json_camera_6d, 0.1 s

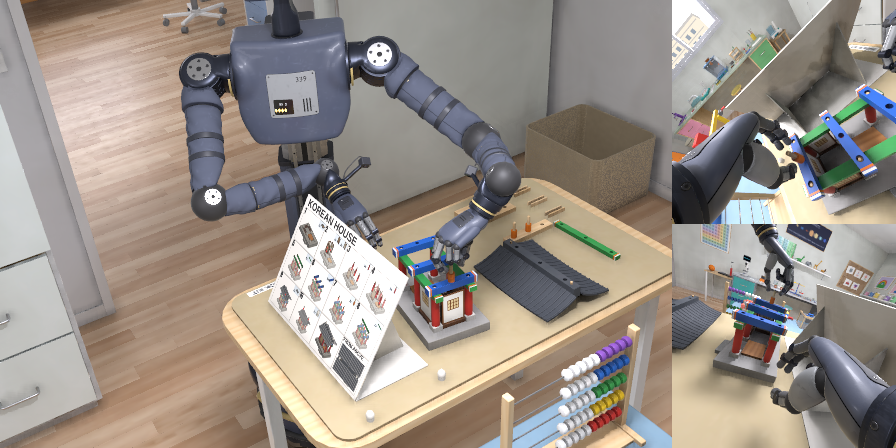R 95 43 2014, 48 84 25, 16 20 -97, 31, tips 15 24 124, 24 70 126, 6 70 126, -10 40 66, -21 39 60. L 256 87 1759, 4 85 53, 93 -22 29, 28, tips 15 -25 124, 24 -68 126, 6 -68 125, -10 -40 66, -21 -39 60. Base. Camera 1263, -9 -83 -55
{"right": {"position": [0.095, 0.043, 2.014], "rotation": [0.862, -0.506, 0.038, 0.160, 0.201, -0.966], "gripper": 0.031, "thumb": [0.015, 0.024, 0.124], "index": [0.024, 0.070, 0.126], "middle": [0.006, 0.070, 0.126], "ring": [-0.010, 0.040, 0.066], "little": [-0.021, 0.039, 0.060]}, "left": {"position": [0.256, 0.087, 1.759], "rotation": [-0.367, -0.482, 0.796, 0.929, -0.224, 0.293], "gripper": 0.028, "thumb": [0.015, -0.025, 0.124], "index": [0.024, -0.068, 0.126], "middle": [0.006, -0.068, 0.125], "ring": [-0.010, -0.040, 0.066], "little": [-0.021, -0.039, 0.060]}, "base": [0.000, 0.000, 0.000]}

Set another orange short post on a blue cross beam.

{"right": {"position": [0.095, 0.043, 2.014], "rotation": [0.862, -0.506, 0.038, 0.160, 0.201, -0.966], "gripper": 0.032, "thumb": [0.015, 0.024, 0.124], "index": [0.024, 0.070, 0.126], "middle": [0.006, 0.070, 0.125], "ring": [-0.010, 0.040, 0.066], "little": [-0.021, 0.039, 0.060]}, "left": {"position": [0.254, 0.074, 1.751], "rotation": [-0.368, -0.484, 0.793, 0.929, -0.224, 0.295], "gripper": 0.028, "thumb": [0.015, -0.025, 0.124], "index": [0.024, -0.068, 0.126], "middle": [0.006, -0.068, 0.125], "ring": [-0.010, -0.041, 0.065], "little": [-0.021, -0.039, 0.060]}, "base": [0.000, 0.000, 0.000]}
